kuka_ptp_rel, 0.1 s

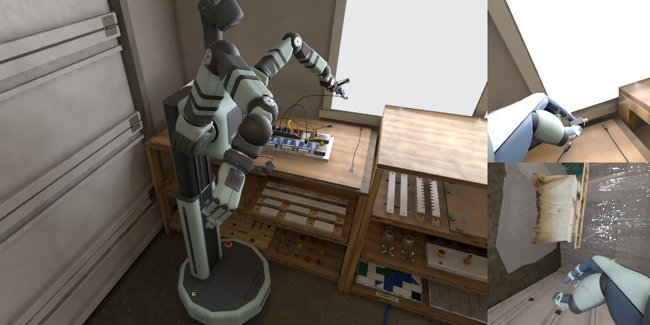R joints 158 -6 -35 98 41 -39 -17, 354 -529 527, -55 -32 -77, 51 -86 0, 11, tips 13 22 104, 13 56 105, 6 37 62, -8 34 55. L joints 156 55 -37 86 23 18 41, 371 757 270, 52 25 -82, 29 -95 -11, 1, tips 13 -30 104, 13 -50 106, 6 -37 53, -9 -36 47. Torso joints 837. Base. Camera 641 -902 996, -39 71 -58, 89 46 -3

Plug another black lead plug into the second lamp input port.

R: GRIP(11.1)
L: PTP_REL {A1 0.26, A2 -0.49, A3 -0.38, A4 0.76, A5 0.15, A6 0.07, A7 -0.12}
L: GRIP(0.0)
